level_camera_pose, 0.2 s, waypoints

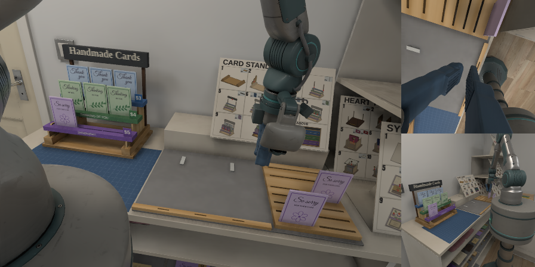R 173 291 465, 0 100 6, -12 6 -99, 11. Base. Camera 478, 4 45 89, 100 -8 0
R543573366500600506488506401011 B500500500

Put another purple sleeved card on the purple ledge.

R555574360501600506488507401011
